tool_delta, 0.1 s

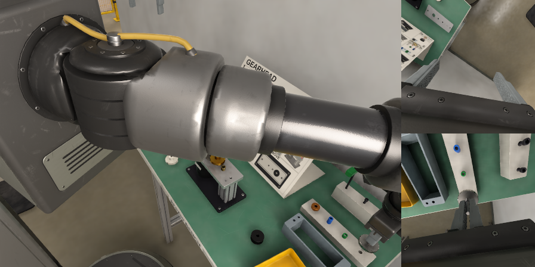R 416 633 311, 0 100 0, 84 0 54, 7. L -177 298 928, 0 100 0, -83 0 55, 110. Base. Camera 1554, 0 68 73, 100 0 0

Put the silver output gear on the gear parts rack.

R501500504500500500493 L500500500 B500500500
